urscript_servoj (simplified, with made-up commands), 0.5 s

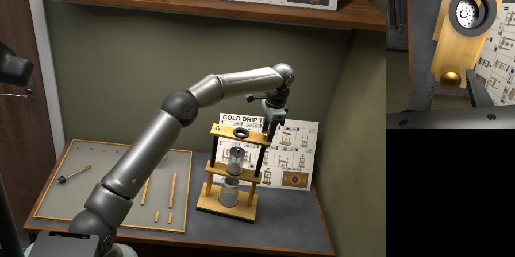R joints 33 49 -36 49 26 89 -160, 488 -484 1164, 0 0 -100, 98 19 0, 42. Torso joints 586. Base. Camera -553 -210 1910, 81 -2 -59, 4 -100 8
servoj([0.5720, 0.8554, -0.6245, 0.8467, 0.4595, 1.5466, -2.7903])
rq_move(158)
set_torso([0.586])
set_base([0.000, 0.000, 0.0000])

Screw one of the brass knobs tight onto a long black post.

servoj([0.5715, 0.8560, -0.6252, 0.8487, 0.4603, 1.5445, -2.7845])
rq_move(195)
